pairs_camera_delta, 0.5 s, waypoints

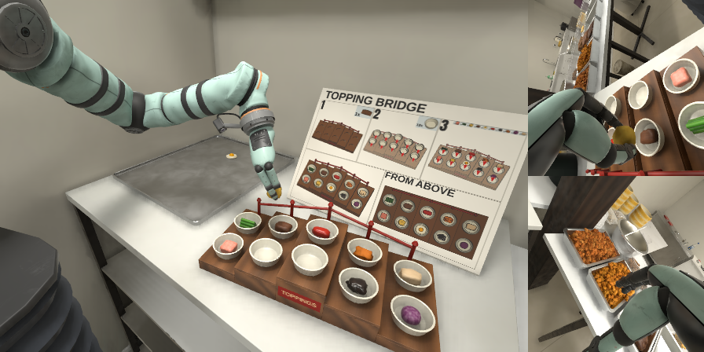R -111 176 -93, -1 88 48, 96 15 -25, 81, tips 13 -10 103, 18 89 104, 3 89 105. L 17 26 508, 30 82 48, -9 -48 87, 13, tips 13 -21 104, 13 -55 106, 6 -36 60. Base. Camera 394, 1 -88 -48

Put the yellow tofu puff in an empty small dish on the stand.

R: position x=+0 y=+0 z=+0 | L: position x=-12 y=+45 z=-43 rotation rx=-0.1 ry=+17.9 rz=+10.1 grip=-4 thumb thumb_x=+0 thumb_y=-3 thumb_z=+0 index index_x=+0 index_y=+2 index_z=-1 middle middle_x=+0 middle_y=+0 middle_z=+1
